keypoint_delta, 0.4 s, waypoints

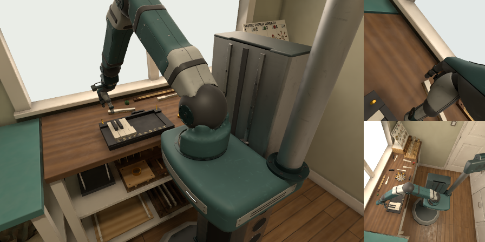R -359 496 902, 8 99 -6, -67 10 74, 59, tips 15 -4 124, 15 98 126, 7 43 74. Base. Camera 574, 0 54 84, 100 0 0

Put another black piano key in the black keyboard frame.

R411501560537493521512502506t500500500i500501500m500500499 B500500500
